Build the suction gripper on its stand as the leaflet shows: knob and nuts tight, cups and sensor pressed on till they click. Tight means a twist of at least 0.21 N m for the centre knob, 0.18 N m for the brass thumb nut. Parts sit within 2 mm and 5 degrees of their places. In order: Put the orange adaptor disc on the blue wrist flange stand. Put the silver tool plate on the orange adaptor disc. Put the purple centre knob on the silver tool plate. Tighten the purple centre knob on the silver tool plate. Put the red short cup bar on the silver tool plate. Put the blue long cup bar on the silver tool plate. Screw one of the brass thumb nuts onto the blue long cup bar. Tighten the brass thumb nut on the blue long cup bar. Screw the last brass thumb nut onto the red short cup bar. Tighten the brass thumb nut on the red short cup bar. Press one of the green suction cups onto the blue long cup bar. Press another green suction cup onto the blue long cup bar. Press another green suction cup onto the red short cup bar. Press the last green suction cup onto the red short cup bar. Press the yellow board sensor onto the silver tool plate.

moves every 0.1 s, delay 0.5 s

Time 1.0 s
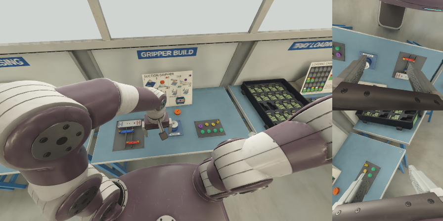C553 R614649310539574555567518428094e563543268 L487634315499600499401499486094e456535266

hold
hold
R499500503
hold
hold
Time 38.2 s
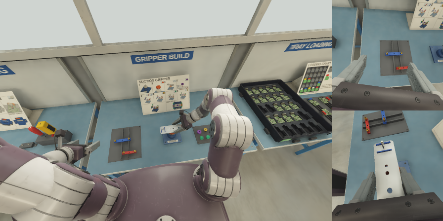C553 R511694355430571490486500599056e547591329 L401649311504575567600500494094e421541263

hold
R500499499
hold
R499500499
R500502499
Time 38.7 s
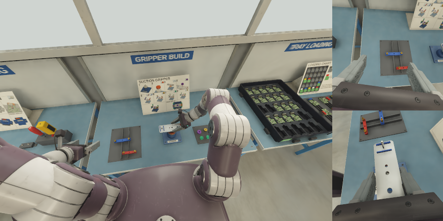C553 R509695357430571490486500599056e546593330 L401649311504575567600500494094e421541263

R500504498
R501505499
R500506499
R500504499
R501503499499500502500
R501503499498500506500
R501502499497500504500
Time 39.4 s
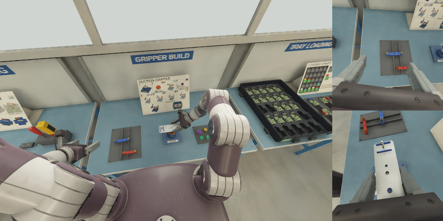C553 R509696357430571490486500599056e546593331 L401649311504575567600500494094e421541263

R500501499495500497500
R499500499498500491500
R499500499505500491500
R500499499510500497500
R501499499510500505500
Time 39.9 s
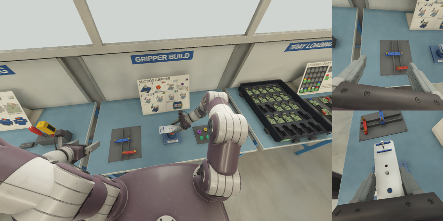C553 R509699357427567488486502599056e547598332 L401649311504575567600500494094e421541263

R501499499504500507500
R501500499497500503500
R500500499494500500500
R500501500496500499500
R500502499
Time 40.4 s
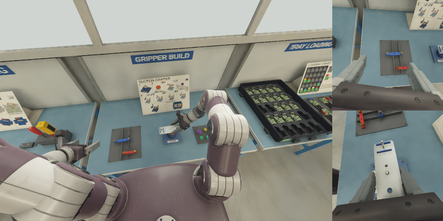C553 R509700357433574493486497599056e545595331 L401649311504575567600500494094e421541263

R500503499
R500503499
R500504499
R500505499
R500499500500500500500
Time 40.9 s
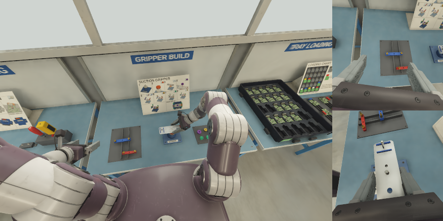C553 R509700357430571490486501599056e546597331 L401649311504575566600500494094e421541262

hold
hold
hold
hold
hold
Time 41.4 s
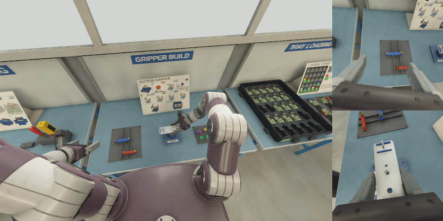C553 R509701358430570490486501599056e546599333 L401649311504574567600500494094e421541263

R500499499501500500512
hold
hold
hold
hold
hold
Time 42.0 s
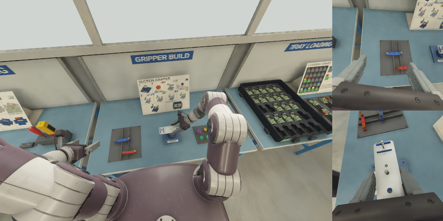C553 R509701357430571489486501599056e546598332 L401649311504575567600500494094e421541263

hold
Re501499504
Re501496510 Le499499501
Re501495512 Le500500500
R501499499
R501490499e501489504 Le502500500
R501480498
R501470499500503500500
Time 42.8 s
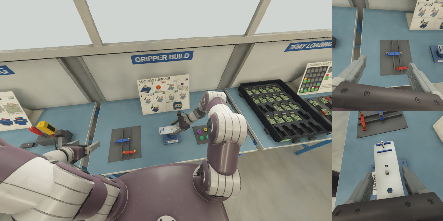C553 R509701357430571490486500599068e546598332 L401649311504575567600500494094e421541263

R502465500499506500500
R505473501498511499500
R507485502498515499500
R509494502497518499500
R509498502497518498500
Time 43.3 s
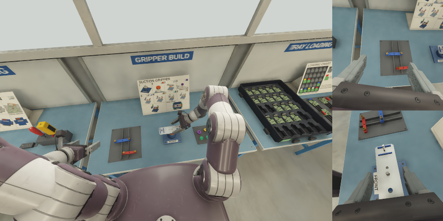C553 R509697357430571490487500599068e547593335 L401650311504575567600500494094e421542262

R509500503498518498500
R509500503498519498500
R509500503498519498500
R509500502498519498500
R510500502498519499500
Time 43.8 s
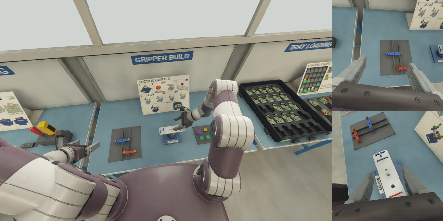C553 R512687359431572505512504599068e548581330 L401650311504575567600500494094e421542263

R510500502498518499500
R510500502498518498500
R510500502497519498500
R511500501497519498500
R511501501497518498500
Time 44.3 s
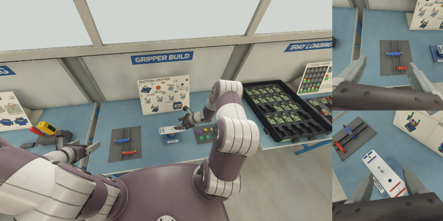C553 R517688360439575525544507589068e549578325 L401650311504575567600500494094e421542263

R511501501496518498500
R511501501495518498500
R511502501495518498500
R511502501495518498500
R511501500495518499500
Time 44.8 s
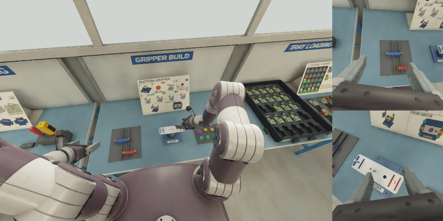C553 R522688362452578540572509569068e548576321 L401650311504575567600500494094e421542263

R511501500495518499500
R512501500495518498500
R512501500495518498500
R511502499495519498500
R512502500495519498500
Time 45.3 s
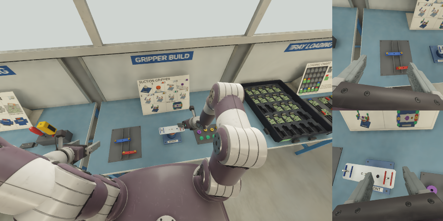C553 R528689362468583546590512542068e544574317 L401650311504575567600500494094e421542263

R512502499494518499500
R514502499493517499500
R516504499492517499500
R519506499491516499500
R522507499490516500500
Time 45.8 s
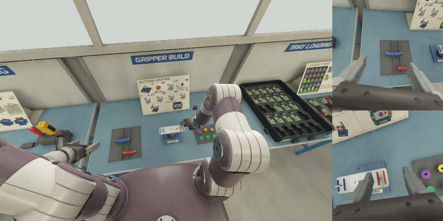C553 R534690362486588546599512508068e541573315 L401650311504575567600500494094e421542263

R524507499489515501500
R525508499488513501500
R526510499488510501500
R526511499488509501500
R527512498488509502500
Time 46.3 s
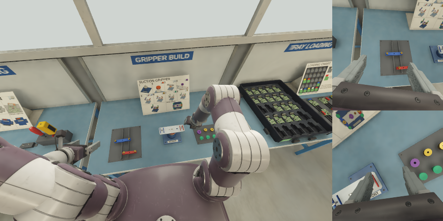C553 R542693362499594535597509477068e540574315 L401650311504575567600500494094e421542263

R524511498489509502500
R520511497490508502500
R515515498493507501500
R509521499496505501500
R505522499
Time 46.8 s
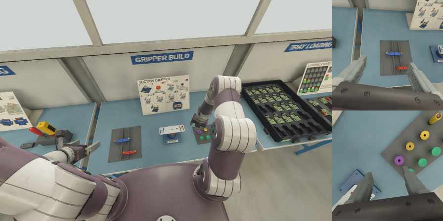C553 R554698361502599514589504455068e547575327 L401650311504575567600500494094e421542262

R502519499500501500500
R500515499
R500511499
R500506498
R500502499
